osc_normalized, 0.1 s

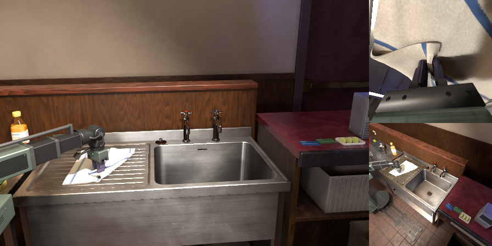R 488 -385 296, -1 0 -100, 69 72 0, 17. Base. Camera -963 -677 966, 95 -8 -30, -9 -100 -1

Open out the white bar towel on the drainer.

[-0.011, -0.013, 0.000, 0.000, 0.000, 0.000, 0.82, 0.000, 0.000, 0.000]
